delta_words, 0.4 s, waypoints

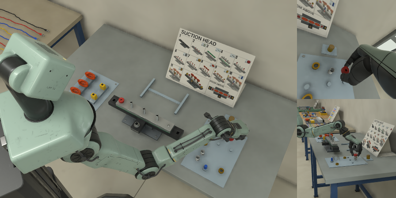R 354 1258 676, 1 100 0, 89 -1 46, 13, tips 19 33 148, 21 76 150, 8 54 76, -14 51 67. Base. Camera 1326, -3 81 59, 100 4 0

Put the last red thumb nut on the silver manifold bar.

R left 118 up 57 away 23 ccw 26 close 13t501515496i502486495m500500501r500499501 B500500500
